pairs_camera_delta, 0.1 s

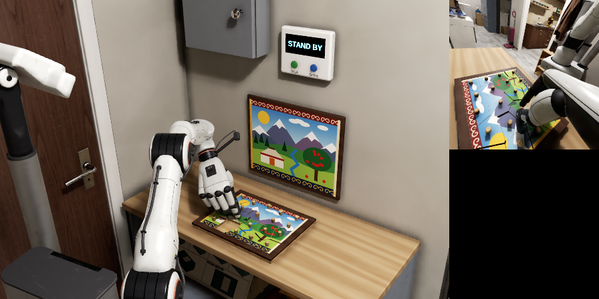R 40 206 1627, 42 84 36, -3 40 -91, 0, tips 22 52 177, 22 81 179, 9 63 96, -14 59 85, -30 57 77. Base. Camera 952, -5 -89 -45

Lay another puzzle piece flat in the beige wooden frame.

position x=+0 y=+0 z=+0 thumb thumb_x=+0 thumb_y=-1 thumb_z=+0 index index_x=+0 index_y=+1 index_z=+0 middle middle_x=+0 middle_y=+0 middle_z=+0 ring ring_x=+0 ring_y=+0 ring_z=+0 little little_x=+1 little_y=+0 little_z=+0
